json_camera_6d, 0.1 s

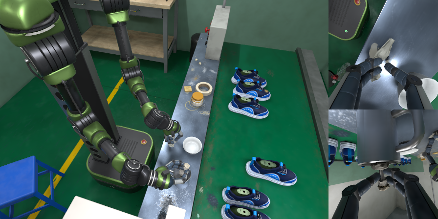R 86 259 834, 79 -12 60, -52 -65 55, 7, tips 0 -14 145, 12 8 146, -12 11 147. L 53 166 1051, 13 62 77, 98 -20 -1, 4, tips 0 11 145, 12 -10 146, -12 -10 146. Camera 1680, -1 -64 -77
{"right": {"position": [0.086, 0.259, 0.834], "rotation": [-0.322, 0.751, 0.577, -0.524, -0.649, 0.552], "gripper": 0.007, "thumb": [0.000, -0.014, 0.145], "index": [0.012, 0.008, 0.146], "middle": [-0.012, 0.011, 0.147]}, "left": {"position": [0.053, 0.166, 1.051], "rotation": [-0.151, -0.758, 0.634, 0.979, -0.202, -0.008], "gripper": 0.004, "thumb": [0.000, 0.011, 0.145], "index": [0.012, -0.010, 0.146], "middle": [-0.012, -0.010, 0.146]}}

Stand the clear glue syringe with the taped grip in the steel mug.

{"right": {"position": [0.085, 0.261, 0.836], "rotation": [-0.322, 0.751, 0.577, -0.523, -0.649, 0.552], "gripper": 0.000, "thumb": [0.000, -0.007, 0.142], "index": [0.012, 0.002, 0.144], "middle": [-0.012, 0.003, 0.144]}, "left": {"position": [0.053, 0.166, 1.052], "rotation": [-0.151, -0.758, 0.635, 0.979, -0.202, -0.009], "gripper": 0.005, "thumb": [0.000, 0.011, 0.146], "index": [0.012, -0.012, 0.147], "middle": [-0.012, -0.010, 0.146]}}
